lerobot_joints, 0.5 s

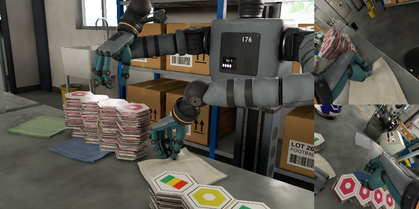R joints 74 55 -46 123 63 -105 58, 435 -199 216, -1 0 -100, 100 -9 -1, 30, tips 15 25 124, 21 69 126, 4 69 125, -12 70 122, -27 72 109. L joints 76 24 -92 96 99 -52 -40, 360 -64 22, 0 -2 -100, 24 97 -2, 0, tips 14 -38 125, 20 -52 126, 5 -51 125, -13 -48 122, -28 -49 109. Torso joints 653. Camera 960 382 369, -74 -62 -27, -64 77 0
{"right_j1.pos": 73.5, "right_j2.pos": 54.6, "right_j3.pos": -45.6, "right_j4.pos": 123.4, "right_j5.pos": 63.1, "right_j6.pos": -105.0, "right_j7.pos": 58.1, "right_grip.pos": 31, "right_thumb_x.pos": 15.1, "right_thumb_y.pos": 24.7, "right_thumb_z.pos": 124.5, "right_index_x.pos": 21.0, "right_index_y.pos": 69.3, "right_index_z.pos": 125.6, "right_middle_x.pos": 4.0, "right_middle_y.pos": 69.3, "right_middle_z.pos": 125.2, "right_ring_x.pos": -12.4, "right_ring_y.pos": 69.7, "right_ring_z.pos": 121.7, "right_little_x.pos": -27.4, "right_little_y.pos": 71.7, "right_little_z.pos": 109.3, "left_j1.pos": 75.8, "left_j2.pos": 23.9, "left_j3.pos": -92.4, "left_j4.pos": 96.4, "left_j5.pos": 99.4, "left_j6.pos": -51.6, "left_j7.pos": -40.1, "left_grip.pos": 0, "left_thumb_x.pos": 14.3, "left_thumb_y.pos": -37.7, "left_thumb_z.pos": 124.6, "left_index_x.pos": 20.4, "left_index_y.pos": -51.7, "left_index_z.pos": 126.0, "left_middle_x.pos": 4.7, "left_middle_y.pos": -51.0, "left_middle_z.pos": 125.3, "left_ring_x.pos": -12.5, "left_ring_y.pos": -47.5, "left_ring_z.pos": 121.9, "left_little_x.pos": -28.0, "left_little_y.pos": -49.4, "left_little_z.pos": 109.4, "t1.pos": 653.0}

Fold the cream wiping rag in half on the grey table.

{"right_j1.pos": 73.5, "right_j2.pos": 54.7, "right_j3.pos": -45.5, "right_j4.pos": 123.6, "right_j5.pos": 63.2, "right_j6.pos": -105.0, "right_j7.pos": 58.2, "right_grip.pos": 31, "right_thumb_x.pos": 15.3, "right_thumb_y.pos": 24.3, "right_thumb_z.pos": 124.5, "right_index_x.pos": 20.9, "right_index_y.pos": 69.5, "right_index_z.pos": 125.7, "right_middle_x.pos": 4.1, "right_middle_y.pos": 68.9, "right_middle_z.pos": 125.4, "right_ring_x.pos": -12.5, "right_ring_y.pos": 69.6, "right_ring_z.pos": 121.8, "right_little_x.pos": -27.2, "right_little_y.pos": 72.1, "right_little_z.pos": 109.5, "left_j1.pos": 75.2, "left_j2.pos": 33.5, "left_j3.pos": -85.8, "left_j4.pos": 97.7, "left_j5.pos": 108.4, "left_j6.pos": -56.7, "left_j7.pos": -50.3, "left_grip.pos": 0, "left_thumb_x.pos": 20.4, "left_thumb_y.pos": -77.0, "left_thumb_z.pos": 102.8, "left_index_x.pos": 19.2, "left_index_y.pos": -28.7, "left_index_z.pos": 114.9, "left_middle_x.pos": 4.7, "left_middle_y.pos": -40.0, "left_middle_z.pos": 119.3, "left_ring_x.pos": -12.5, "left_ring_y.pos": -48.1, "left_ring_z.pos": 121.9, "left_little_x.pos": -27.9, "left_little_y.pos": -50.2, "left_little_z.pos": 109.4, "t1.pos": 653.2}
